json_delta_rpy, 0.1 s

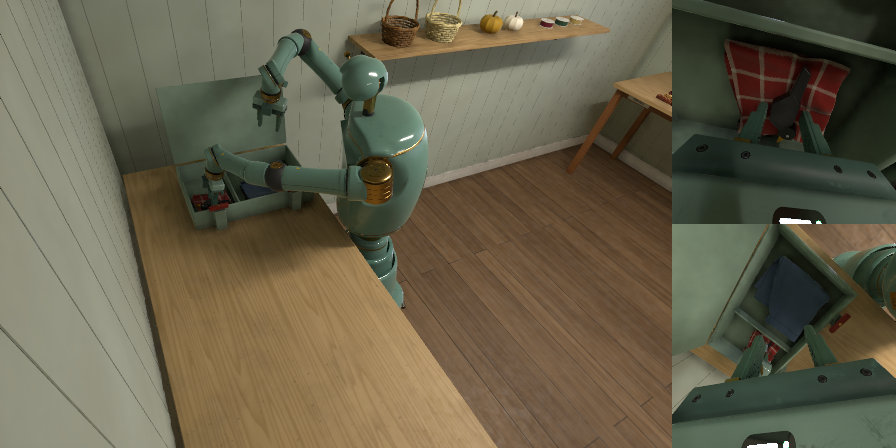R 424 -117 317, 7 -16 -99, -96 27 -11, 55. L 643 -14 37, 18 2 -98, -37 93 -5, 45. Base. Camera 349 1172 1103, -12 -70 -70, -99 7 10

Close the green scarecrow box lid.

{"left": {"position": {"x": -0.8, "y": -0.1, "z": 8.2}, "grip": 0.47}}
